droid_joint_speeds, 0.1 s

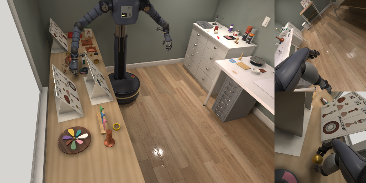R joints -1 56 -12 68 58 -31 5, 465 -592 810, 0 -1 -100, 96 -26 0, 30, tips 15 22 124, 24 67 126, 6 67 126, -10 42 56, -22 41 51. L joints -27 46 19 129 40 -67 18, 387 381 972, 0 0 -100, -100 0 0, 96, tips 15 12 123, 21 -106 124, 4 -106 125, -13 -107 122, -28 -104 102. Torso joints 817. Base. Camera 2023 -569 1890, -70 29 -65, 32 95 7

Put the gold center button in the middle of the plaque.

[-0.01, 0.03, 0.01, 0.03, 0.00, -0.02, 0.02, 0.84, 0.000, 0.000, 0.000, 0.000, 0.000, 0.000, 0.000, 0.000, 0.000, 0.000, 0.000, 0.000, 0.000, 0.000, 0.000, 0.00, 0.00, 0.00, 0.00, 0.00, 0.00, 0.00, 0.00, 0.000, 0.000, 0.000, 0.000, 0.000, 0.000, 0.000, 0.000, 0.000, 0.000, 0.000, 0.000, 0.000, 0.000, 0.000, 0.000, 0.000, 0.000, 0.00]
